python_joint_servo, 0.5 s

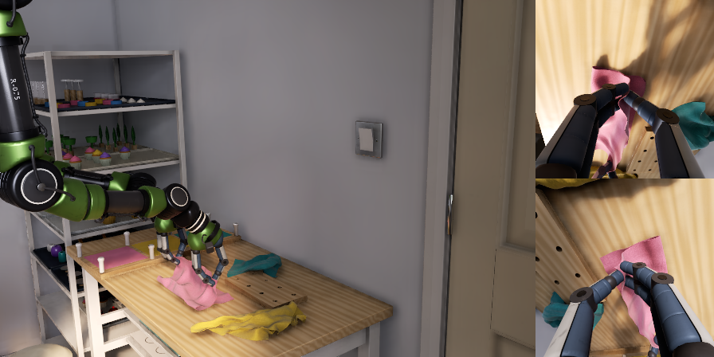R joints -9 -3 82 151 39 43, 511 -190 846, 10 -1 -99, -95 30 -10, 0, tips 0 -7 146, 12 2 147, -12 3 147. L joints -33 6 71 -39 -45 -121, 512 9 845, 10 0 -100, 99 10 10, 0, tips 0 6 146, 12 -3 147, -12 -3 148. Torso joints 802. Base. Camera -134 -1303 1383, 59 78 -21, 80 -60 -3
right.servo_j([-0.158, -0.057, 1.427, 2.641, 0.683, 0.748])
right.gripper.move(0.000)
right.move_thumb(0.000, -0.007, 0.146)
right.move_index(0.012, 0.002, 0.147)
right.move_middle(-0.012, 0.003, 0.147)
left.servo_j([-0.573, 0.108, 1.233, -0.675, -0.781, -2.108])
left.gripper.move(0.000)
left.move_thumb(0.000, 0.006, 0.146)
left.move_index(0.012, -0.003, 0.147)
left.move_middle(-0.012, -0.003, 0.148)
torso.move(0.802)
base.move(0.000, 0.000, 0.000)

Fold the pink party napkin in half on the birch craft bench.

right.servo_j([-0.147, -0.008, 1.346, 2.658, 0.669, 0.737])
right.move_thumb(0.000, 0.006, 0.140)
right.move_index(0.012, -0.008, 0.143)
right.move_middle(-0.012, -0.008, 0.143)
left.servo_j([-0.550, 0.158, 1.147, -0.650, -0.755, -2.127])
left.move_thumb(0.000, -0.007, 0.139)
left.move_index(0.012, 0.006, 0.142)
left.move_middle(-0.012, 0.008, 0.142)
